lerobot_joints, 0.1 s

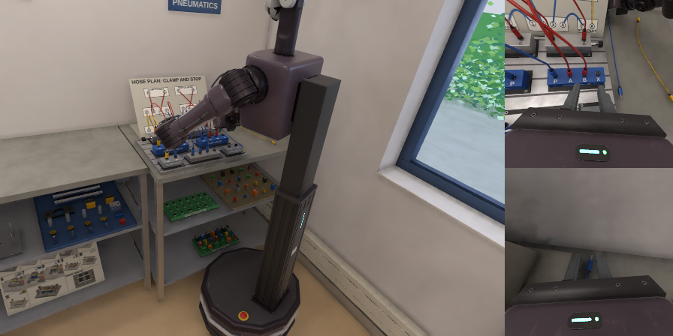R joints 28 39 -33 62 -10 -21 -125, 713 -409 879, 81 -10 -57, -12 -99 0, 25. L joints 44 19 -83 118 -38 -73 103, 370 -121 968, 57 -38 -73, -49 -87 7, 33. Torso joints 813. Base. Camera -481 1031 1612, 43 -75 -51, -82 -56 14
{"right_j1.pos": 28.3, "right_j2.pos": 39.5, "right_j3.pos": -33.5, "right_j4.pos": 61.8, "right_j5.pos": -9.8, "right_j6.pos": -21.1, "right_j7.pos": -124.7, "right_grip.pos": 23, "left_j1.pos": 44.0, "left_j2.pos": 19.1, "left_j3.pos": -83.1, "left_j4.pos": 117.6, "left_j5.pos": -38.1, "left_j6.pos": -73.4, "left_j7.pos": 103.4, "left_grip.pos": 30, "t1.pos": 812.7, "forward.pos": 0.0, "left.pos": 0.0, "turn_left.pos": 0.0}

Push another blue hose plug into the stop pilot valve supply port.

{"right_j1.pos": 28.6, "right_j2.pos": 38.9, "right_j3.pos": -33.8, "right_j4.pos": 60.7, "right_j5.pos": -9.3, "right_j6.pos": -20.5, "right_j7.pos": -125.0, "right_grip.pos": 23, "left_j1.pos": 36.8, "left_j2.pos": 8.9, "left_j3.pos": -79.1, "left_j4.pos": 112.7, "left_j5.pos": -42.8, "left_j6.pos": -82.9, "left_j7.pos": 98.3, "left_grip.pos": 37, "t1.pos": 812.7, "forward.pos": 0.0, "left.pos": 0.0, "turn_left.pos": 0.0}
